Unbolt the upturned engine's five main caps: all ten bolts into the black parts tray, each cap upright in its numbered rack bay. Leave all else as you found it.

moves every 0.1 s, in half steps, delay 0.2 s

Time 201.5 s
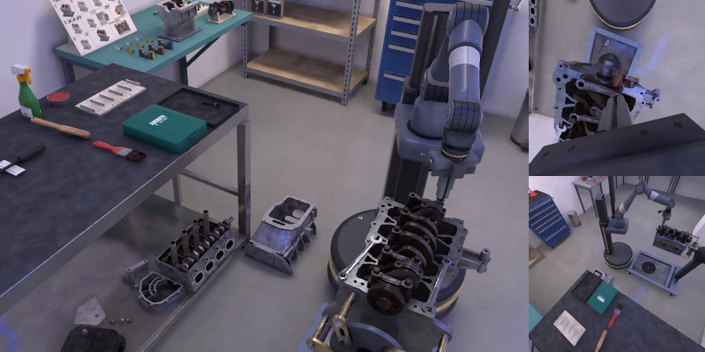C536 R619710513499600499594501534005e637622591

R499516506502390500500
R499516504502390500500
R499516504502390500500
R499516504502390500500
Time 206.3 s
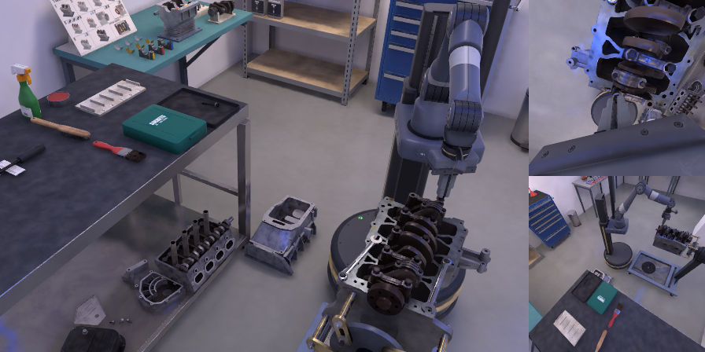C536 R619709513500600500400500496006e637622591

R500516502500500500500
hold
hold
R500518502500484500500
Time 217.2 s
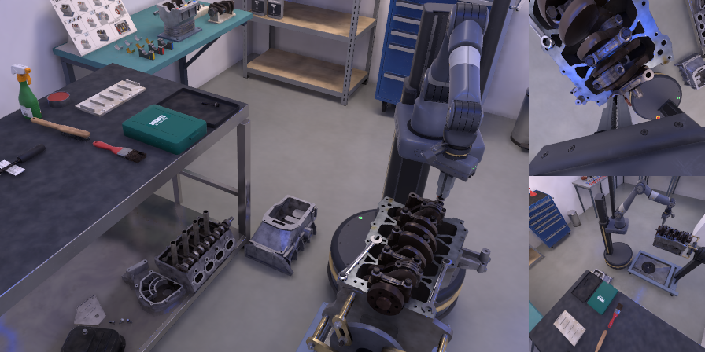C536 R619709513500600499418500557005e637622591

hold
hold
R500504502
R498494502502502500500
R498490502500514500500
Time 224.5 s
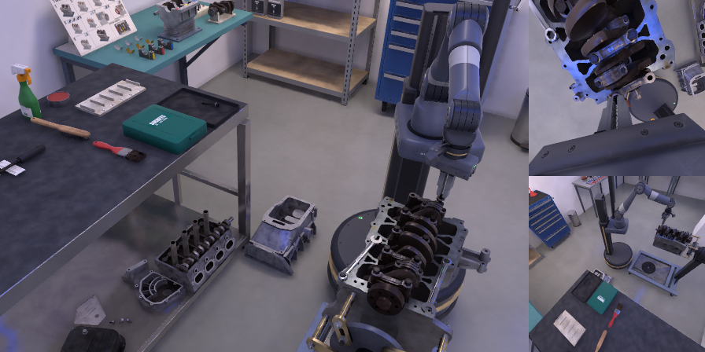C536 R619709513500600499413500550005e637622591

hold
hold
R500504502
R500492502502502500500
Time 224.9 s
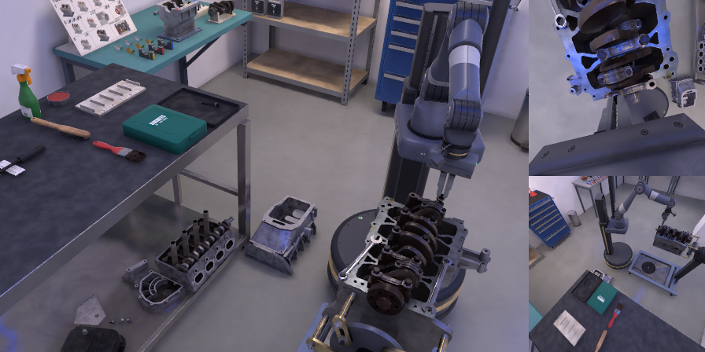C536 R619709513500600499412500548005e637622591

R500490502500514500500
R500492502500534500500
R499498504500564500500
R500500502500592500500
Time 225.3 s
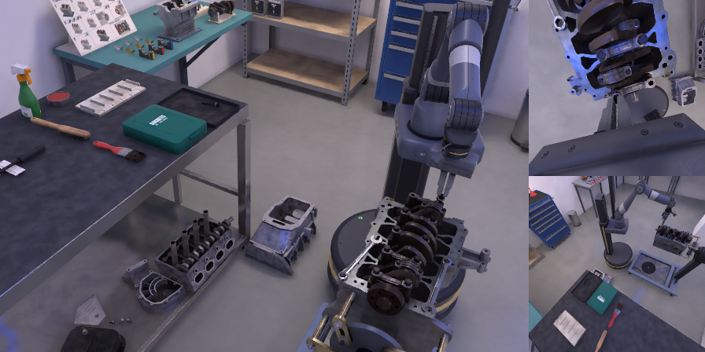C536 R619708513500600500417500555006e638621591

R500498502500604500500
R500498502500606500500
R500498502498608500500
R500500502498608500500
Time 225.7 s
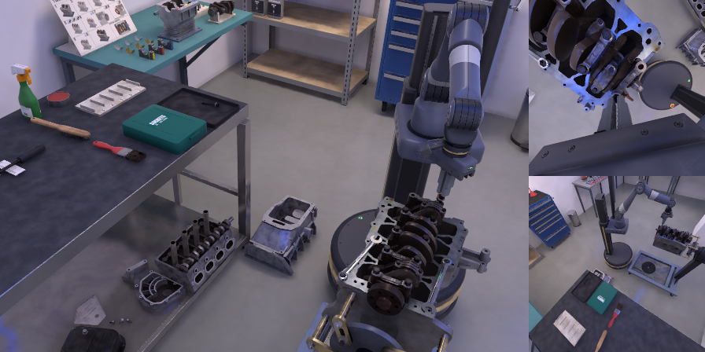C536 R619708513500600500479500598006e638621591

R500500502500606500500
R500500502500606500500
R500498502500606500500
R500498502500606498500
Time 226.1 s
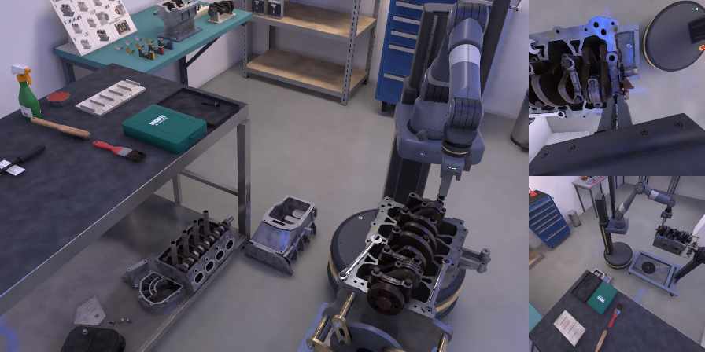C536 R619708513500600500548500588006e638621591

R500500500500606498500
R498500502500608500500
R500500502500608500500
R502500502500610500500
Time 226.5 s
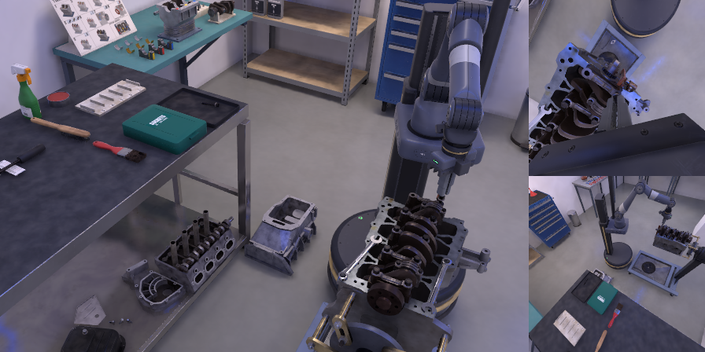C536 R619708513500600500596500528006e637622591

R500498502500606500500
R500498502500606500500
R498498502498608500500
R500500502498608500500
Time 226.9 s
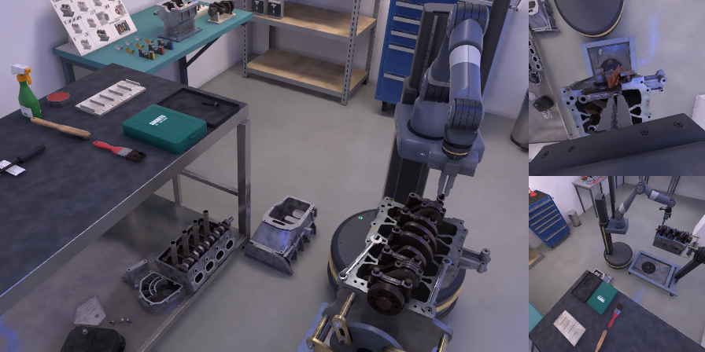C536 R619708513500600500586500450006e638622591

R499498504500606500500
R500498502500606500500
R500500502500606500500
R500500502500606500500
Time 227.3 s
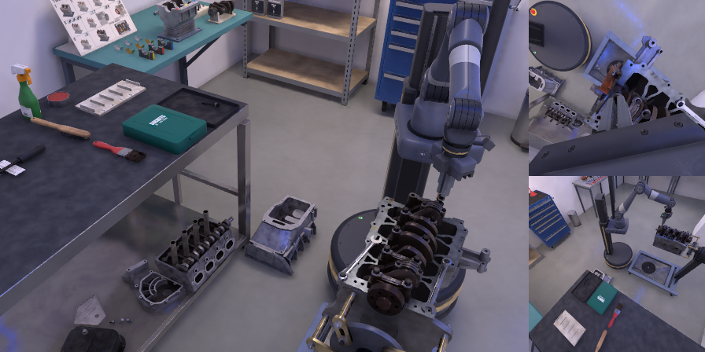C536 R619708513500600500524500403006e638621591

R500498502498606500500
R500498502498608500500
R499498504500608500500
R500498502500608500500
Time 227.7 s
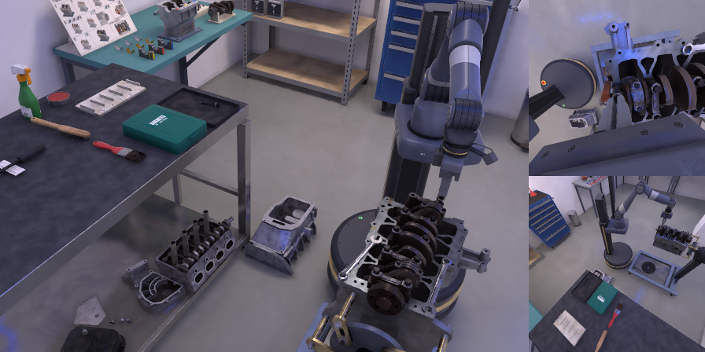C536 R619708513500600500447500415006e638621591

R500498502498606500500
R500500502498600500500
R500504502500562500500
R500508502
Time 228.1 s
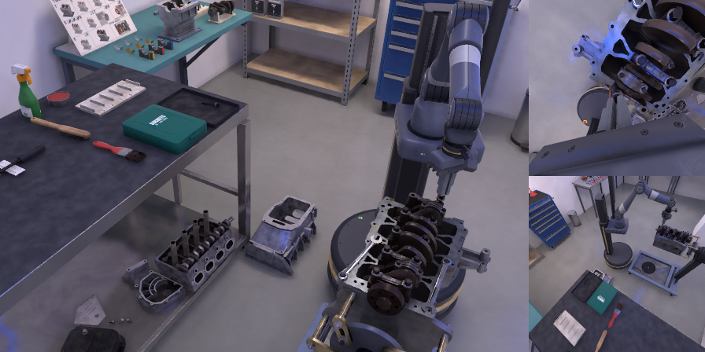C536 R619708513500600499402500479006e638621591

R500512502500504500500
R500514502
R500516502
hold
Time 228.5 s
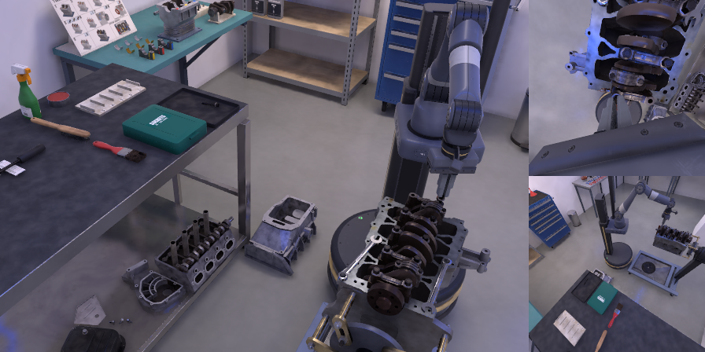C536 R619709513500600499400500498006e637622591

hold
R500516502502482500500
R500516502502462500500
R500516502502432500500
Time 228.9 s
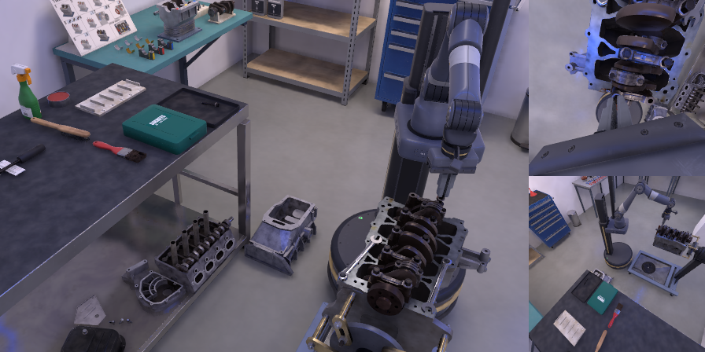C536 R619709513499600499400499494006e638622591

R500516502502406500500
R500516502502394500500
R500516502502390500500
R500516502502392500500
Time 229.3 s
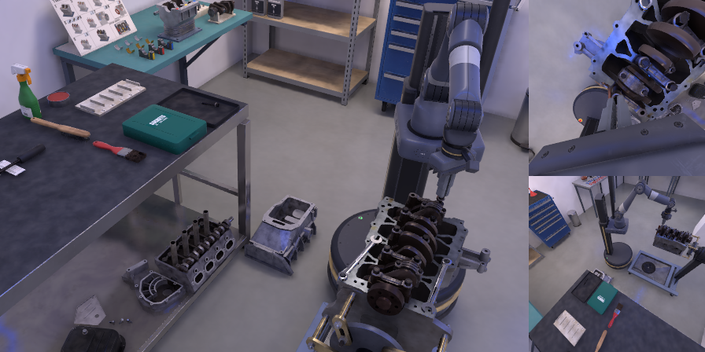C536 R618709513499600499422499437006e637622591

R500516502502390500500
R500516502502390500500
R501516504502390500500
R501516504502392500500
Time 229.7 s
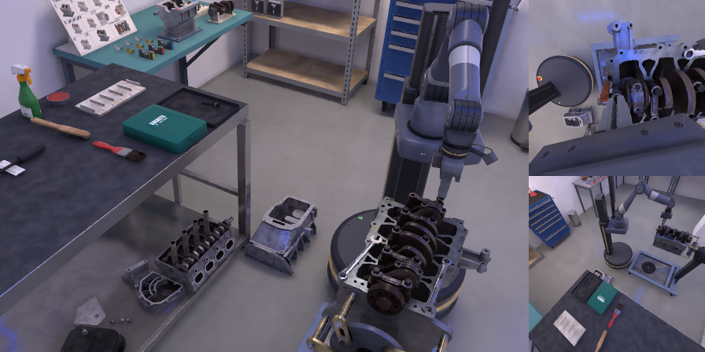C536 R618709513499600499491499400006e637622591

R501516504502392498500
R501516504502390498500
R501516504502390500500
R501516504502388500500
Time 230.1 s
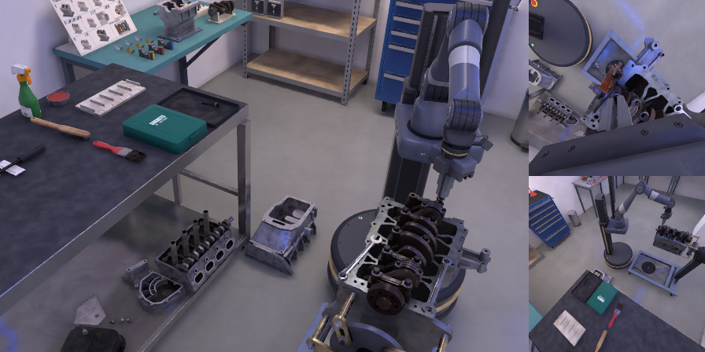C536 R618709513500600499572499431006e637622591

R501516506502390500500
R501516506502390500500
R501516506502392500500
R501516506502392500500
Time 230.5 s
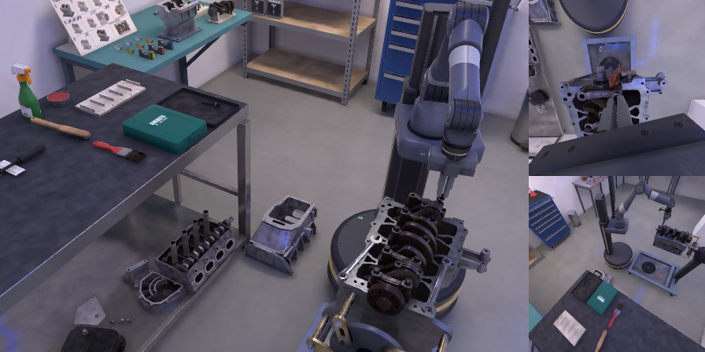C536 R619709513500600499600500495006e637622591

R499516506502392500500
R499516504504390501500
R499516504504390501500
R499516504502392500500
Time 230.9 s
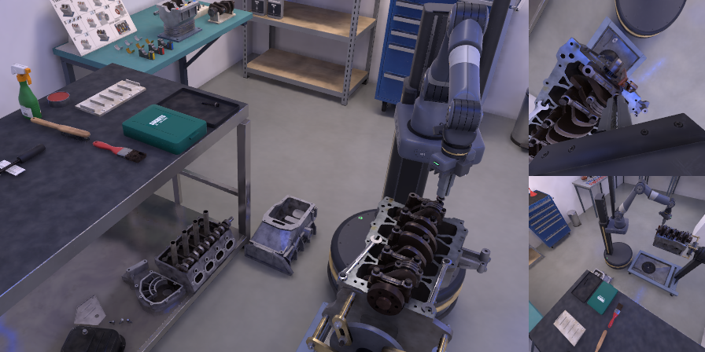C536 R619709513500600499573501568006e637622591

R499516504500392500500
R499516504500390500500
R497516504502388502500
R497516504502390502500
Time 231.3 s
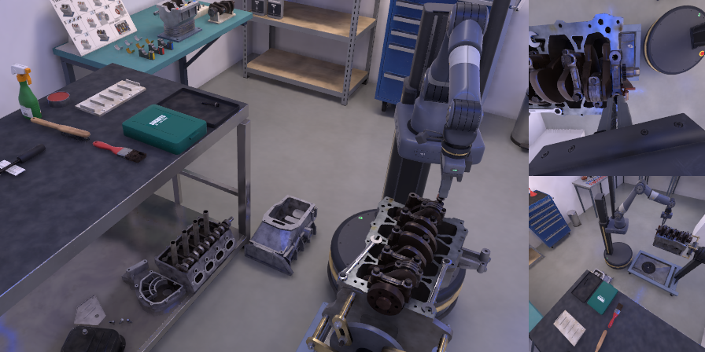C536 R619709513500600499503501600006e637622591

R497516504502390500500
R497516504500390500500
R497516504500398500500
R500516502502434500500
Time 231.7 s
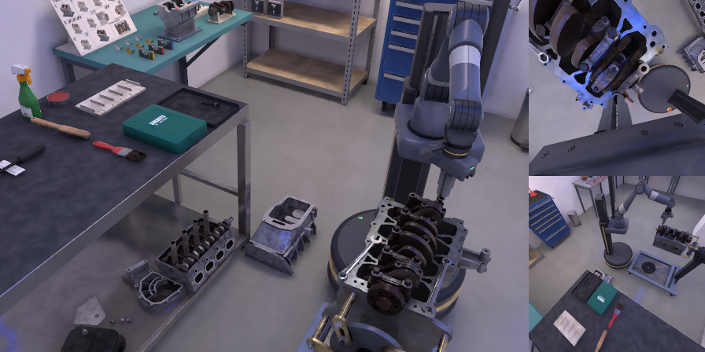C536 R619709513500600499430500571005e637622591

hold
hold
hold
R500504502
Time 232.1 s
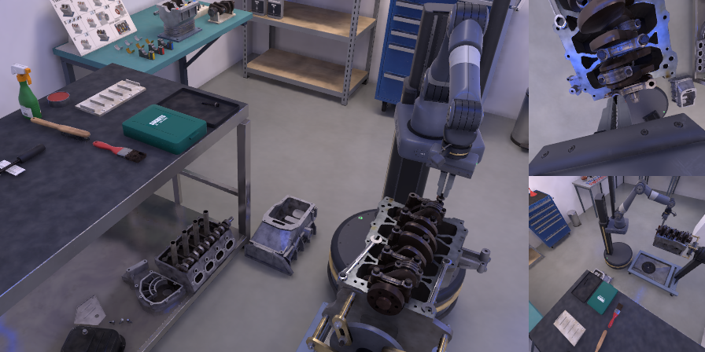C536 R619709513500600500413500549005e637622591

R500494502500500500500
R499490504500514500500
R499492504500534500500
R498496502500564500500
R498500502500588500500
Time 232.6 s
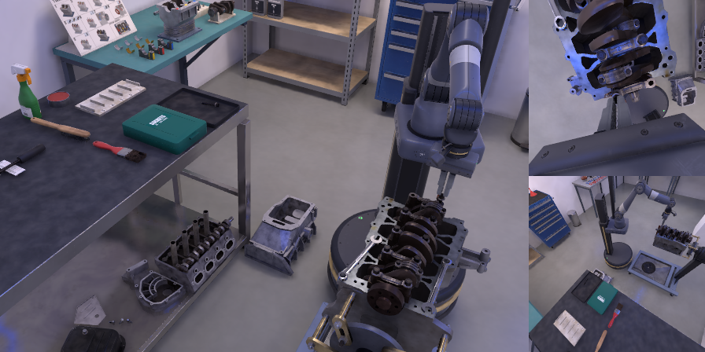C536 R619707513500600500419500559006e638621591

R500500502498600500500
R502500502498604500500
R500498502500602500500
R500498502500602500500
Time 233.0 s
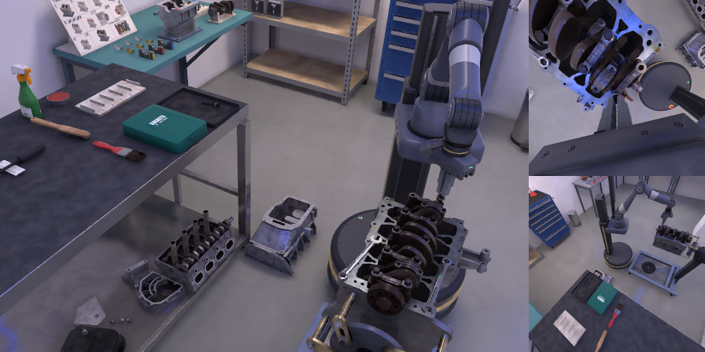C536 R619708513500600499467500595006e638621591

R500500502500604500500
R500500502500602500500
R500498502500602498500
R500498502498604500500
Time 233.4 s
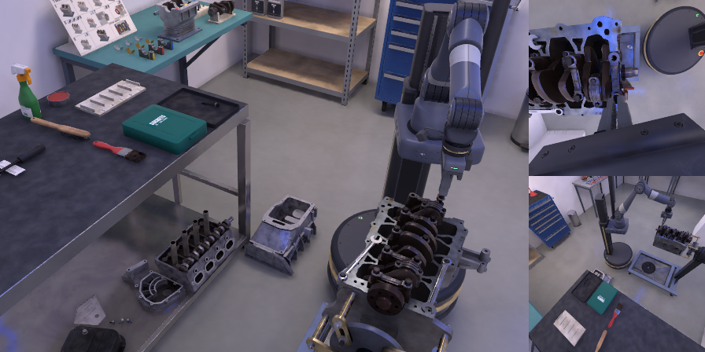C536 R619708513500600500542500591006e638621591

R500498502500602500500
R500500502500596500500
R498504502500560500500
R500508502500522500500
